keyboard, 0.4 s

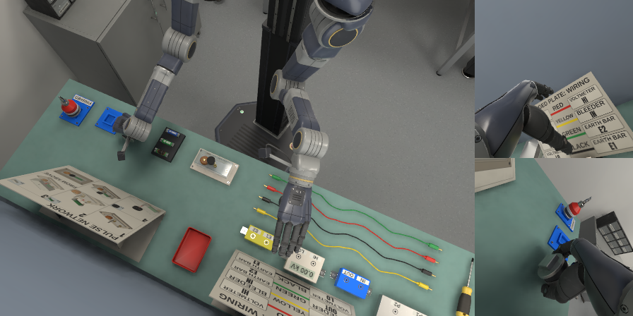R -418 1145 516, 8 98 19, -90 0 43, 43, tips 16 14 124, 24 72 125, 6 73 125, -10 43 56, -24 42 51. L 96 859 114, -13 87 -48, 22 50 84, 96, tips 15 12 123, 21 -106 124, 4 -106 125, -13 -107 122, -28 -104 102. Base. Camera 1181, -2 94 34, 100 2 0

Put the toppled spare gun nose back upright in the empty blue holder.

R> d3 f17 s2 e1 x15
